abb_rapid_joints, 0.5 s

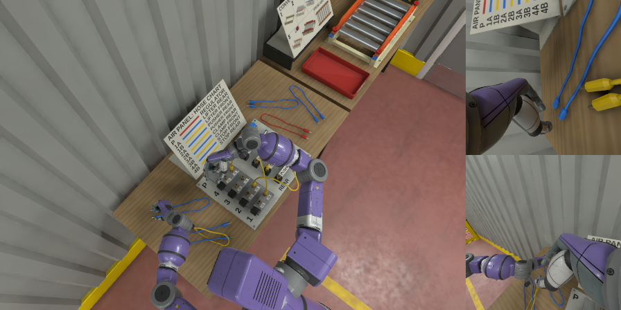R joints 114 65 -55 94 119 -74 28, 501 -202 1192, -24 64 -73, 94 35 0, 14, tips 15 27 124, 15 67 126, 6 44 74, -10 41 66. L joints 102 10 -93 70 19 -63 24, 693 14 879, 48 55 -69, -75 66 0, 14, tips 15 -26 124, 15 -67 125, 7 -43 74, -10 -40 66. Torso joints 409. Base. Camera 134 87 2370, 29 -32 -90, -78 -63 -2
T_ROB_R: MoveAbsJ [113.8,65.3,-55.3,94.3,118.6,-74.0,27.7], vmax, fine, tool0;
T_ROB_R: g_MoveTo 13.7;
T_ROB_R: Set_thumb [15.0,26.7,124.2];
T_ROB_R: Set_index [14.9,67.3,125.6];
T_ROB_R: Set_middle [6.3,43.5,74.1];
T_ROB_R: Set_ring [-9.8,40.6,65.6];
T_ROB_L: MoveAbsJ [102.0,10.2,-93.0,70.3,19.3,-62.9,24.4], vmax, fine, tool0;
T_ROB_L: g_MoveTo 14.0;
T_ROB_L: Set_thumb [14.8,-26.3,124.3];
T_ROB_L: Set_index [14.8,-67.3,125.1];
T_ROB_L: Set_middle [6.6,-43.3,74.1];
T_ROB_L: Set_ring [-9.8,-40.1,65.8];
Set_torso [408.7];
Set_base [0.0,0.0,0.0];

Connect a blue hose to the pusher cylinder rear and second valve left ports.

T_ROB_R: g_MoveTo 13.6;
T_ROB_R: Set_thumb [14.8,26.9,124.9];
T_ROB_R: Set_index [14.8,67.7,125.1];
T_ROB_R: Set_middle [6.1,43.5,73.7];
T_ROB_R: Set_ring [-9.8,40.4,65.2];
T_ROB_L: MoveAbsJ [101.3,10.0,-93.1,69.5,19.0,-62.3,24.4], vmax, fine, tool0;
T_ROB_L: g_MoveTo 13.9;
T_ROB_L: Set_thumb [14.7,-26.1,124.3];
T_ROB_L: Set_index [14.5,-67.4,125.1];
T_ROB_L: Set_middle [6.5,-43.4,73.5];
T_ROB_L: Set_ring [-9.8,-40.2,65.2];
Set_base [0.0,-0.1,0.0];
